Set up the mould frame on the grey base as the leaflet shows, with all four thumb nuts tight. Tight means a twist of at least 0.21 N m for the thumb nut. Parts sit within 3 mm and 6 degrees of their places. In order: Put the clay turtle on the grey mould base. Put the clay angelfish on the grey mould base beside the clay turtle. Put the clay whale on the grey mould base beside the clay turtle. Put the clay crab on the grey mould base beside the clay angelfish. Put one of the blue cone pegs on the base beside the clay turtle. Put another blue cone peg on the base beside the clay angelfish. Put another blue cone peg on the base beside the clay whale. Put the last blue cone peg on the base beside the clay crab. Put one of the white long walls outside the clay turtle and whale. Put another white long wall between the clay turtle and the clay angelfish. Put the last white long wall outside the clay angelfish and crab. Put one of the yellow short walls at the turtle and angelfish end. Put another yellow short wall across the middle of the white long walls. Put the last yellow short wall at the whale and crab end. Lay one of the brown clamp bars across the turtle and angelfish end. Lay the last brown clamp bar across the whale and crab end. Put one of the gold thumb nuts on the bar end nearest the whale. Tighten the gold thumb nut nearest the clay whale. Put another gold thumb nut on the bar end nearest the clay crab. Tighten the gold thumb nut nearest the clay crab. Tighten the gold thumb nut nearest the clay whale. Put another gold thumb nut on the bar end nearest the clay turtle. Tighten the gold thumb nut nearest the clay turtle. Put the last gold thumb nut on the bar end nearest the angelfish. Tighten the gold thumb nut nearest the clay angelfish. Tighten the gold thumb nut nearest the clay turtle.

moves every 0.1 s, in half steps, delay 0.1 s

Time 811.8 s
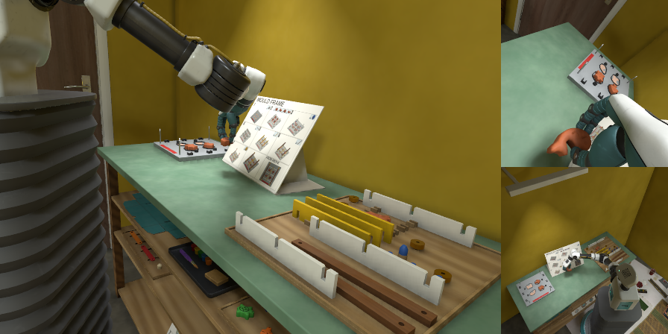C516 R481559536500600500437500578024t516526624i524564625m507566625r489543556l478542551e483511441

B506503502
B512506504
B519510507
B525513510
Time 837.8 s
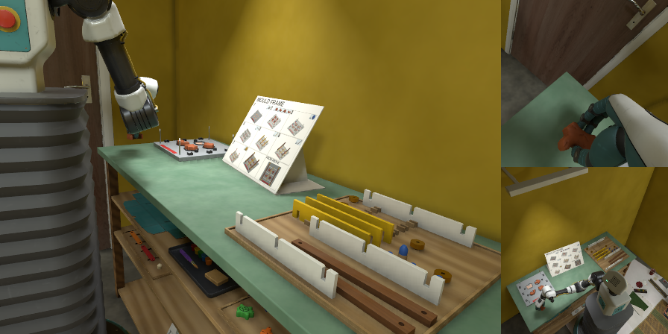C516 R374570597500600500430500571022t515528624i524565625m506565625r489543556l478542550e413538506

B526510528
R501500496500500500500 B520507521
B515505515
B508503508
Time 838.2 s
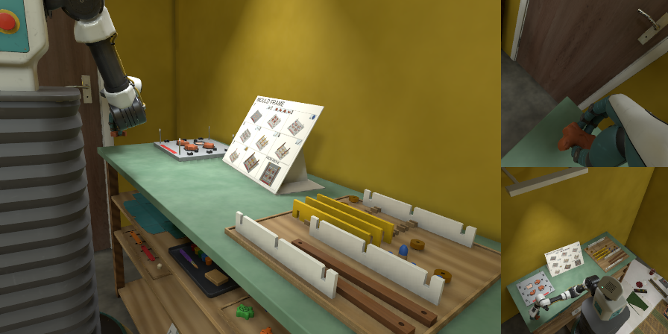C516 R357570604500600500425500566022t515528624i524565625m506565625r489543556l478542550e403538516

R500500498
hold
hold
hold
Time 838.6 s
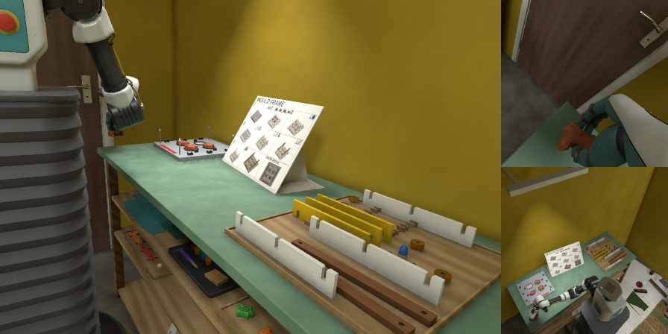C516 R357570604500600500425500566022t515528624i524565625m506565625r489543556l478542550e402538517

hold
R522500496
R550502496
R578510495
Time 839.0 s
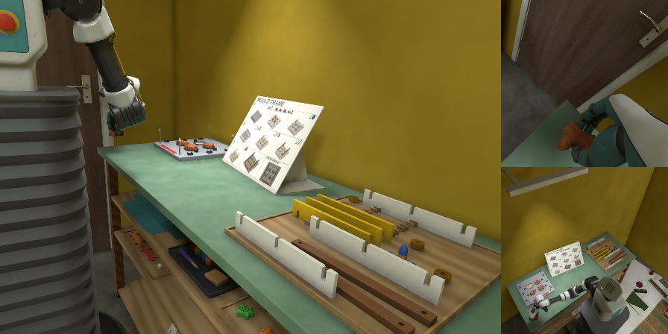C516 R361570604500600500425500566022t515528624i524565625m506565625r489543556l478542550e407538516

R590518495500498500500
R586538494
R572554494
R544560495
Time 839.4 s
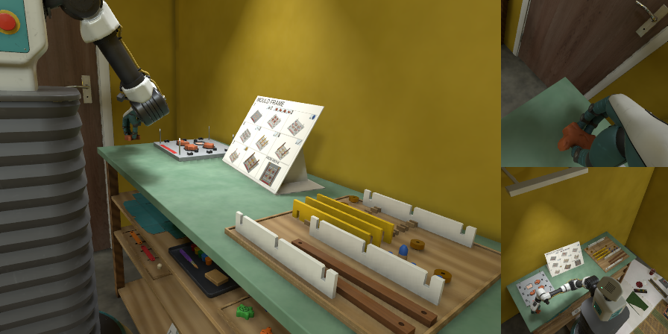C516 R378577603500600499424500565022t515528624i524565625m506565625r489543556l478542550e424533514

R520552499502500500500
R502532500
R498514498
hold
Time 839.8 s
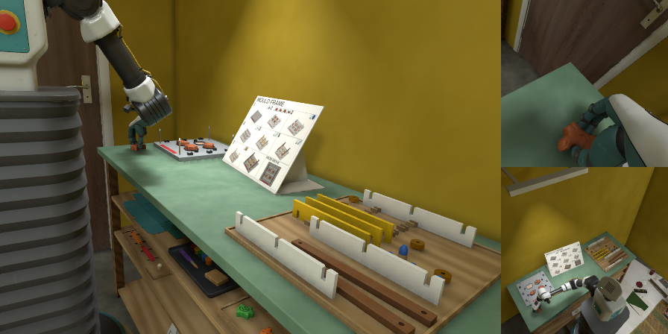C516 R380584603500600500424500565022t515528624i524565625m506565625r489543556l478542550e424533513

hold
R500508500
R500514500
R498516500
R498512498
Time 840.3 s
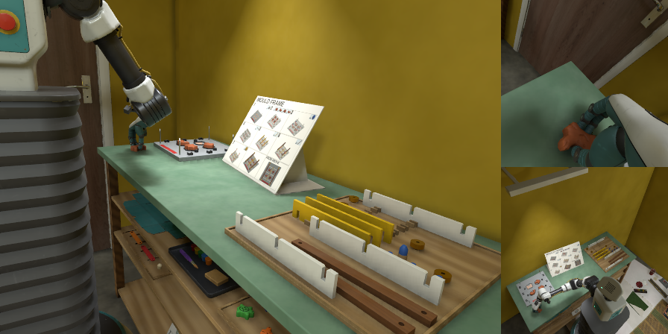C516 R380586603500600500424500565022t515528624i524565625m506565625r489543556l478542550e423534513

hold
hold
hold
hold
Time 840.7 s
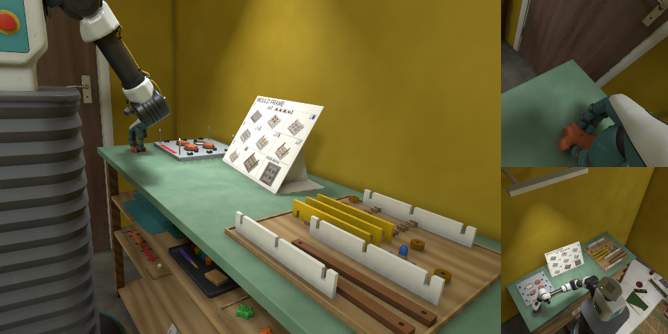C516 R380587603500600500424500565022t515528624i524565625m506565625r489543556l478542550e422534513

hold
hold
R498500500
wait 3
Rt501508498i500496499m499495498
Rt500501500i500499500m500499500
Rt500498500i500502500m500502500
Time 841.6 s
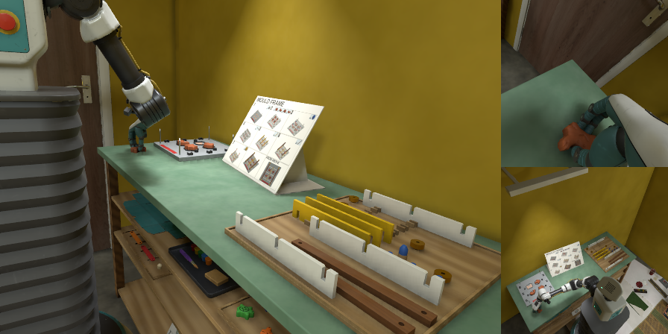C516 R380587603500600500424500565023t515527624i524565625m506565625r489543556l478542550e422534513

Rt500497500i500504500m500505500
Rt500493500i500509500m500509500r500499502l500499501
Rt500493500i500507500r500498506l501498505
R498502498t500496500r500499505l500499504
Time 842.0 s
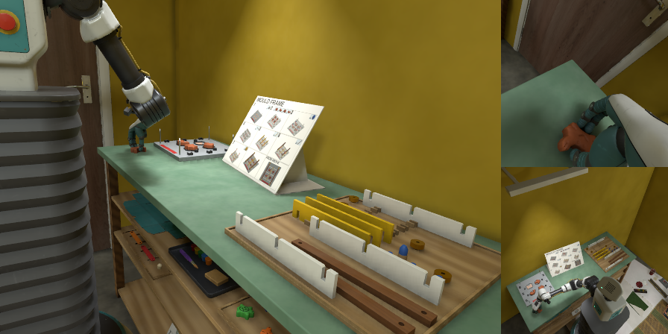C516 R380587603500600500424500565039t515520624i524574625m506574626r490541559l478540554e422534513

Rm500501500l501498504
Rr500500502l501499504
Rl501499504
R498486500500502500500r500500502
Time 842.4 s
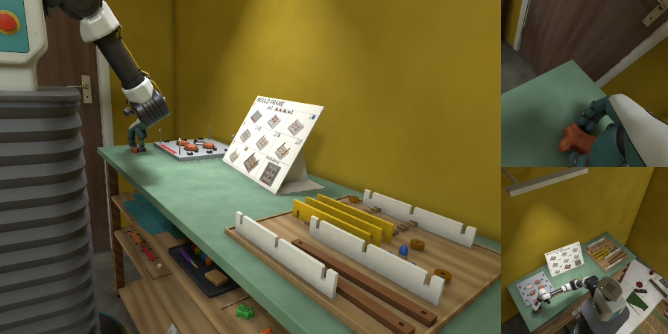C516 R380587603500600500424500565040t515519624i524574625m506574626r490541562l479539558e422534513

R500460500500504498500r500500502
R500452500500514498500r500500502
R500470498500526500500r500500502l500500501
R500492498500538500500
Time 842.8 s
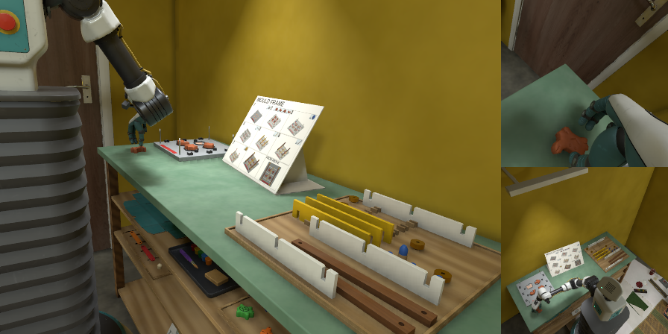C516 R380580604500600500431500572040t515519624i524574625m506574626r490541565l479539559e424533512

R500500498500542500500
R498500500500542500500r500499501
R498502498500542500500
R498502498500542500500
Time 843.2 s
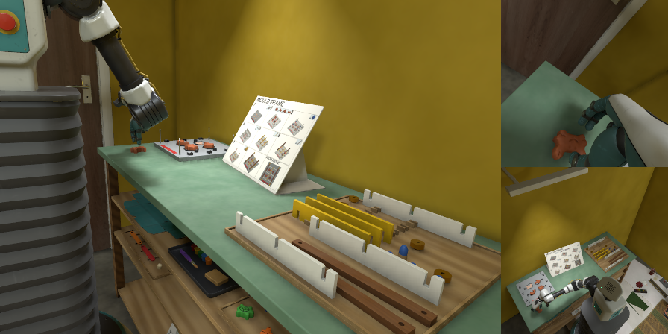C516 R380579604500600500454500589040t515519624i524574625m506574626r490540566l478539560e420537508

R500502498500542498500
R500502500500542498500
R500502500500542498500
R500502498500542500500
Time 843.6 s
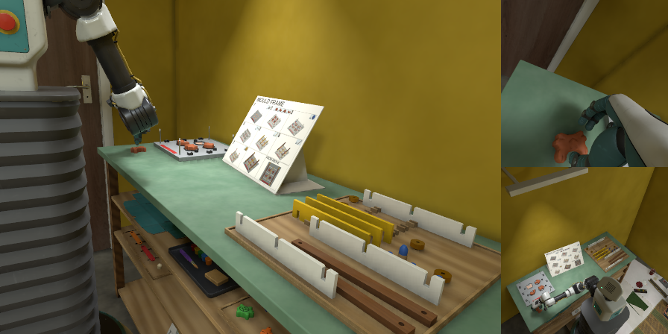C516 R381579603500600499482501598040t515519624i524574625m506574626r490540566l478539560e413540505

R498502498500542500500
R498502500500542500500
R498500500500542498500
R500502500500542498500
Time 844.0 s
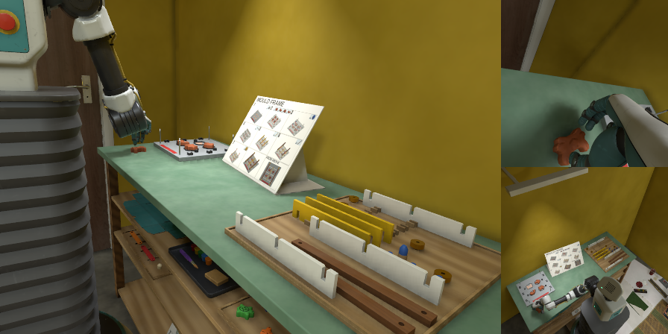C516 R381579604500600499515501599040t515519624i524574625m506574626r490540566l478539560e405543504

R500502498500542498500
R500502498500540500500
R500500498502542500500
R500502500500542500500
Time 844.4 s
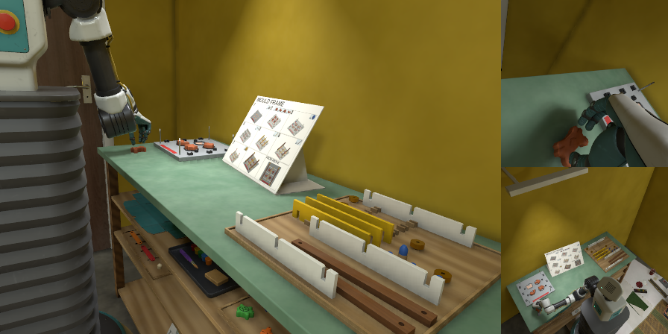C516 R381580603499600500543500590040t515519624i524574625m506574626r490540566l478539560e397544505

R498502500500542498500
R498500500500540498500
R498500498500540498500
R500502498500542500500
